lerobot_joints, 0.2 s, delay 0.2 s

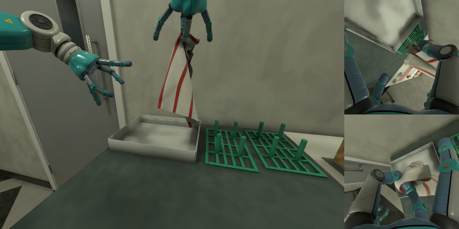R joints 101 26 -68 79 61 -79 -113, 596 21 358, 70 12 -71, -70 -12 -71, 0, tips 0 -8 121, 76 0 122, 0 4 118, -75 0 121. L joints 61 59 -48 80 -65 63 18, 576 229 220, 22 -71 -67, 96 4 28, 75, tips 0 44 123, 96 0 108, 0 -44 123, -92 0 112. Torso joints 501. Base. Head 6 20. Camera 169 9 285, 93 9 -34, 10 -100 0
{"right_j1.pos": 101.3, "right_j2.pos": 25.9, "right_j3.pos": -68.1, "right_j4.pos": 79.1, "right_j5.pos": 60.5, "right_j6.pos": -79.0, "right_j7.pos": -113.3, "right_grip.pos": 0, "right_thumb_x.pos": 0.0, "right_thumb_y.pos": -8.2, "right_thumb_z.pos": 120.9, "right_index_x.pos": 75.6, "right_index_y.pos": 0.0, "right_index_z.pos": 122.1, "right_middle_x.pos": 0.0, "right_middle_y.pos": 3.9, "right_middle_z.pos": 118.0, "right_ring_x.pos": -75.4, "right_ring_y.pos": 0.0, "right_ring_z.pos": 121.5, "left_j1.pos": 60.6, "left_j2.pos": 59.3, "left_j3.pos": -48.1, "left_j4.pos": 79.7, "left_j5.pos": -65.2, "left_j6.pos": 62.8, "left_j7.pos": 18.0, "left_grip.pos": 60, "left_thumb_x.pos": 0.0, "left_thumb_y.pos": 44.4, "left_thumb_z.pos": 123.1, "left_index_x.pos": 96.2, "left_index_y.pos": 0.0, "left_index_z.pos": 108.3, "left_middle_x.pos": 0.0, "left_middle_y.pos": -44.3, "left_middle_z.pos": 123.1, "left_ring_x.pos": -91.7, "left_ring_y.pos": 0.0, "left_ring_z.pos": 112.5, "t1.pos": 500.6, "forward.pos": 0.0, "left.pos": 0.0, "turn_left.pos": 0.0, "pan.pos": 5.7, "tilt.pos": 20.1}

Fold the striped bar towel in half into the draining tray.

{"right_j1.pos": 102.3, "right_j2.pos": 27.5, "right_j3.pos": -66.2, "right_j4.pos": 84.7, "right_j5.pos": 64.8, "right_j6.pos": -84.5, "right_j7.pos": -110.9, "right_grip.pos": 0, "right_thumb_x.pos": 0.0, "right_thumb_y.pos": 12.7, "right_thumb_z.pos": 104.9, "right_index_x.pos": 75.5, "right_index_y.pos": 0.0, "right_index_z.pos": 122.2, "right_middle_x.pos": 0.0, "right_middle_y.pos": -21.9, "right_middle_z.pos": 95.1, "right_ring_x.pos": -75.0, "right_ring_y.pos": 0.0, "right_ring_z.pos": 121.6, "left_j1.pos": 55.4, "left_j2.pos": 58.1, "left_j3.pos": -46.4, "left_j4.pos": 82.4, "left_j5.pos": -59.4, "left_j6.pos": 61.0, "left_j7.pos": 20.7, "left_grip.pos": 61, "left_thumb_x.pos": 0.0, "left_thumb_y.pos": 45.6, "left_thumb_z.pos": 123.1, "left_index_x.pos": 96.3, "left_index_y.pos": 0.0, "left_index_z.pos": 108.2, "left_middle_x.pos": 0.0, "left_middle_y.pos": -45.7, "left_middle_z.pos": 123.1, "left_ring_x.pos": -95.6, "left_ring_y.pos": 0.0, "left_ring_z.pos": 108.8, "t1.pos": 500.6, "forward.pos": 0.0, "left.pos": 0.0, "turn_left.pos": 0.0, "pan.pos": 5.7, "tilt.pos": 20.1}
